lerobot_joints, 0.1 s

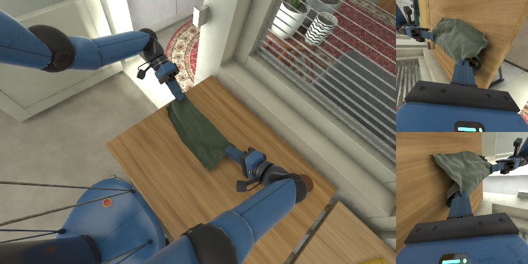R joints 12 32 36 56 -88 -25, 573 -129 55, 0 84 -54, 0 54 84, 2. L joints 13 32 37 55 -89 -25, 574 143 59, 0 -84 -54, 0 54 -84, 3. Torso joints 733. Base. Camera 293 -200 679, 35 27 -90, 76 -65 9
{"right_j1.pos": 11.6, "right_j2.pos": 31.9, "right_j3.pos": 36.2, "right_j4.pos": 55.8, "right_j5.pos": -87.7, "right_j6.pos": -24.8, "right_grip.pos": 2, "left_j1.pos": 13.1, "left_j2.pos": 32.0, "left_j3.pos": 36.8, "left_j4.pos": 55.1, "left_j5.pos": -89.1, "left_j6.pos": -24.9, "left_grip.pos": 3, "t1.pos": 732.5, "forward.pos": 0.0, "left.pos": 0.0, "turn_left.pos": 0.0}

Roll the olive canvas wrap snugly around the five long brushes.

{"right_j1.pos": 11.6, "right_j2.pos": 34.4, "right_j3.pos": 31.1, "right_j4.pos": 55.9, "right_j5.pos": -86.1, "right_j6.pos": -26.9, "right_grip.pos": 1, "left_j1.pos": 13.0, "left_j2.pos": 34.8, "left_j3.pos": 31.2, "left_j4.pos": 55.2, "left_j5.pos": -87.2, "left_j6.pos": -27.3, "left_grip.pos": 6, "t1.pos": 732.6, "forward.pos": 0.0, "left.pos": 0.0, "turn_left.pos": 0.0}
